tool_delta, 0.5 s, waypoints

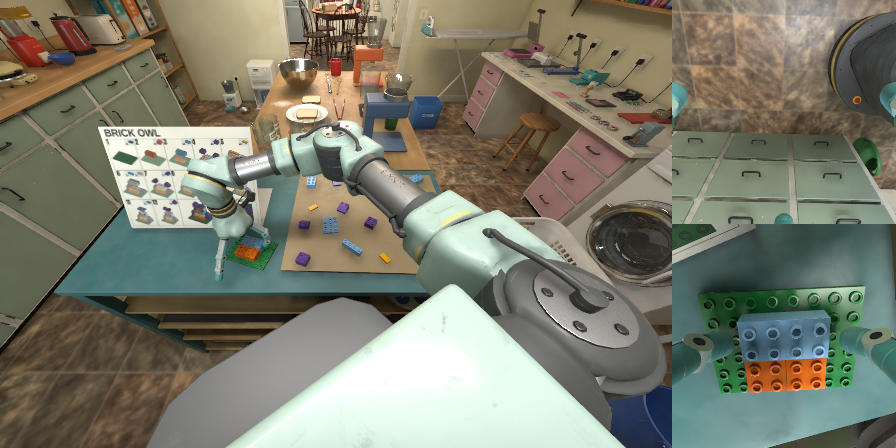R -255 533 361, 3 100 -1, 65 -3 -76, 125, tips 0 -48 145, 46 26 147, -95 55 130. L -538 338 -20, 0 100 0, 85 0 53, 142, tips 0 82 147, 71 -41 147, -71 -41 147. Base. Head -32 50. Camera 1432, 0 77 64, 100 0 0

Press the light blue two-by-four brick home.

R517493483503498495499t500500500i500500500m500500500 L500500500 B500500500 E500500
